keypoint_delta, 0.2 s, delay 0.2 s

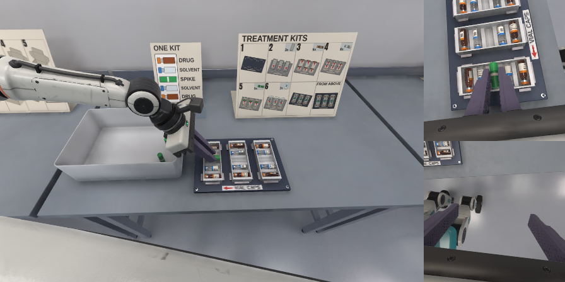R 362 165 84, 0 100 0, 98 0 -17, 128. L -3 430 279, 51 86 1, 3 0 -100, 14. Base. Head 10 52. Camera 488, 0 79 61, 100 0 0

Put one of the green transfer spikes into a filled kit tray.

L500503500500500506500500494 B500500500
